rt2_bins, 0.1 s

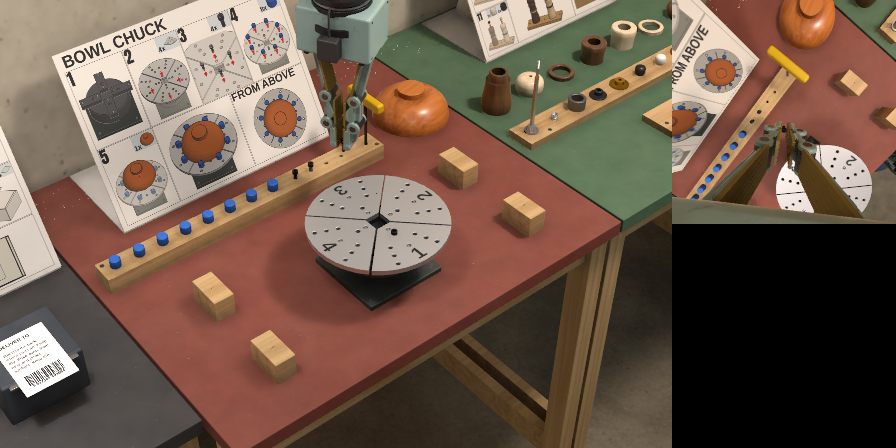R 748 311 137, 2 0 -100, -77 -63 -2, 8. Camera -531 977 1192, 67 -34 -65, -47 -88 -3

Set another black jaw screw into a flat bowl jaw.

0 113 128 131 128 128 156 255
